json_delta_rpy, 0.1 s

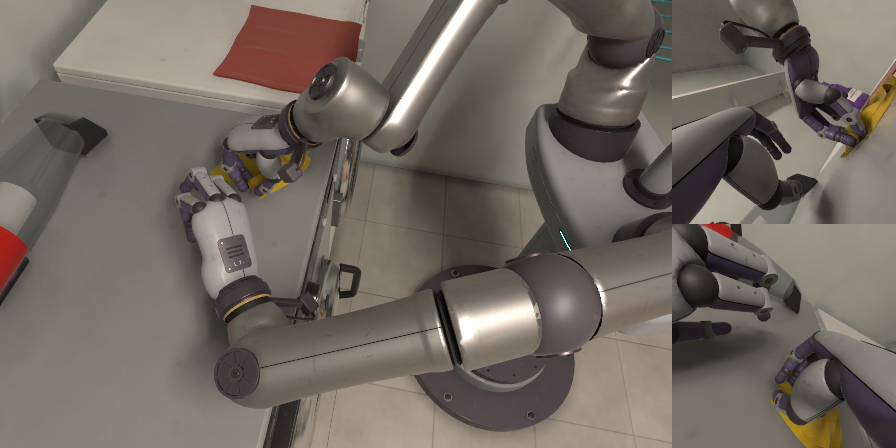R 668 5 17, 8 2 -100, 84 -55 5, 10, tips 17 43 133, 24 68 136, 6 69 135, -11 30 85. L 739 79 66, 57 -70 -44, 4 56 -83, 40, tips 17 -23 137, 25 -80 138, 6 -80 138, -11 -31 88. Camera 607 453 574, -9 -55 -83, -100 8 5

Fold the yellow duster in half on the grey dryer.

{"right": {"position": {"x": 0.6, "y": -0.9, "z": 0.1}, "grip": 0.00, "thumb": {"thumb_x": -0.6, "thumb_y": 1.3, "thumb_z": -0.4}, "index": {"index_x": -0.4, "index_y": -1.7, "index_z": -0.2}, "middle": {"middle_x": 0.0, "middle_y": -1.4, "middle_z": 0.4}, "ring": {"ring_x": 0.0, "ring_y": -0.8, "ring_z": -2.3}}}
